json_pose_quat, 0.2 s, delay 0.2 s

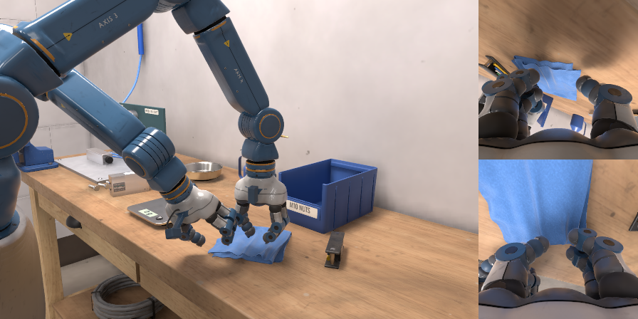R 284 -553 60, -1 0 -100, -37 -93 1, 23, tips 0 -23 115, 15 22 117, -15 22 117. L 261 -455 57, 30 -46 -83, 33 87 -36, 47, tips 0 36 116, 15 -33 117, -15 -34 117. Camera -481 -541 385, 97 4 -23, 4 -100 0
{"right": {"position": [0.284, -0.553, 0.060], "rotation": [0.003, 0.982, -0.189, -0.007], "gripper": 0.023, "thumb": [0.000, -0.023, 0.115], "index": [0.015, 0.022, 0.117], "middle": [-0.015, 0.022, 0.117]}, "left": {"position": [0.261, -0.455, 0.057], "rotation": [0.190, 0.131, 0.948, -0.219], "gripper": 0.047, "thumb": [0.000, 0.036, 0.116], "index": [0.015, -0.033, 0.117], "middle": [-0.015, -0.034, 0.117]}}

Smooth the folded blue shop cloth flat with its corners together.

{"right": {"position": [0.282, -0.554, 0.042], "rotation": [-0.003, 0.981, -0.192, 0.003], "gripper": 0.026, "thumb": [0.000, -0.025, 0.116], "index": [0.015, 0.024, 0.117], "middle": [-0.015, 0.024, 0.118]}, "left": {"position": [0.261, -0.433, 0.059], "rotation": [0.190, 0.131, 0.948, -0.218], "gripper": 0.046, "thumb": [0.000, 0.035, 0.116], "middle": [-0.015, -0.033, 0.118]}}
